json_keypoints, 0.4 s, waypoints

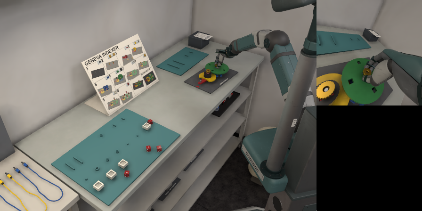R 790 44 67, 15 26 -95, 95 -31 7, 19, tips 12 29 124, 24 62 126, 6 63 125. Base. Camera -691 740 960, 78 -17 -60, -22 -98 -1
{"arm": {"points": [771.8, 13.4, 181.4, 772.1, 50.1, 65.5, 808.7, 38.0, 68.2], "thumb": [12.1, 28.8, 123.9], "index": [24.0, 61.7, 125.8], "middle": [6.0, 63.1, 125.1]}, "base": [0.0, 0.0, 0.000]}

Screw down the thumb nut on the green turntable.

{"arm": {"points": [772.4, 11.3, 181.8, 770.5, 49.6, 66.0, 811.6, 35.7, 69.0], "thumb": [12.4, 25.2, 123.9], "index": [25.2, 65.5, 125.9], "middle": [6.3, 66.3, 125.3]}, "base": [0.1, 0.0, 0.000]}
